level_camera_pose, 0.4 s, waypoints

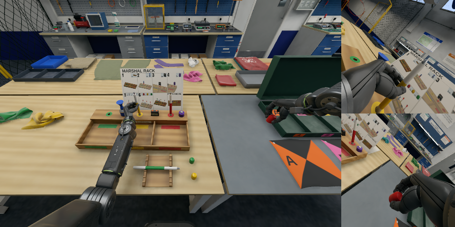R 397 362 333, 0 100 0, -4 0 100, 18, tips 13 24 104, 20 54 105, 5 54 105, -9 36 47, -19 35 43. L -208 491 567, 49 5 87, 87 7 -49, 9, tips 13 -26 104, 18 -48 105, 3 -47 105, -10 -45 102, -23 -43 92. Base. Head 0 45. Camera 639, 0 71 71, 100 0 0
R599591333500600500496500600018t500500500i500500500m500500500r500500500l500500500 L448623392549505587587507451009t500500500i500500500m500500500r500500500l500500500 B500500500 E500500

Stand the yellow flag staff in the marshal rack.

R599591333500600500496500600003t501515495i498494498m500491496 L448623392549505587587507451015t500504500i500497500m500496500r500497500l500497500
